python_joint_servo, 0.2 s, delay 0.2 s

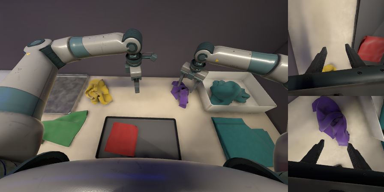R joints 82 49 -90 112 -100 86 -79, 566 -258 151, 4 -1 -100, -60 -80 -1, 76. L joints 83 25 -82 115 86 -97 9, 511 56 218, 0 0 -100, -99 -17 0, 60. Torso joints 767. Base. Camera 128 1 680, 56 2 -83, 3 -100 0
right.servo_j([1.429, 0.851, -1.575, 1.958, -1.743, 1.498, -1.383])
right.gripper.move(0.076)
left.servo_j([1.451, 0.433, -1.431, 2.008, 1.503, -1.701, 0.163])
left.gripper.move(0.060)
torso.move(0.767)
base.move(0.000, 0.000, 0.000)

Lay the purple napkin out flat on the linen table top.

right.servo_j([1.383, 0.829, -1.559, 1.927, -1.746, 1.493, -1.053])
right.gripper.move(0.069)
